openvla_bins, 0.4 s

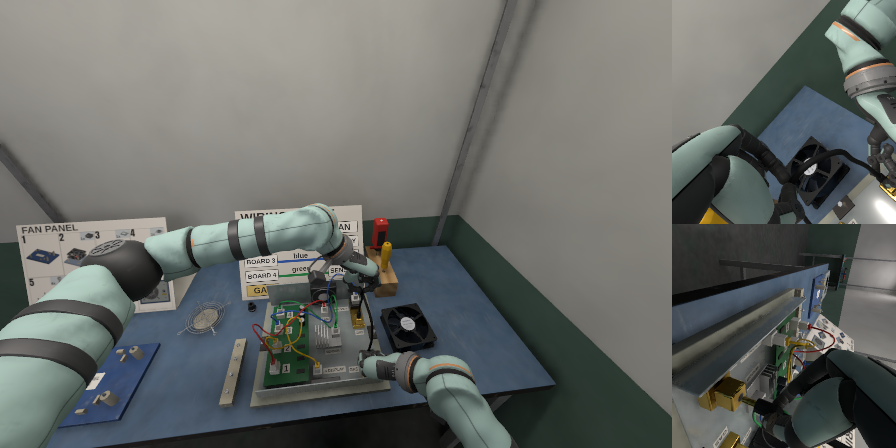R 79 304 529, -7 11 99, -99 7 -8, 1, tips 13 31 103, 13 50 104, 5 38 53. L 58 151 500, 0 83 56, -100 6 -8, 0, tips 15 -32 91, 16 -46 91, 5 -37 53. Base. Camera 644, 0 -83 -57

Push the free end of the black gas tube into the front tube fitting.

128 130 129 128 128 128 0 128 128 128 128 128 128 128 128 128 128 130 128 128 128 128 0 128 128 128 128 128 128 128 128 128 128 128 128
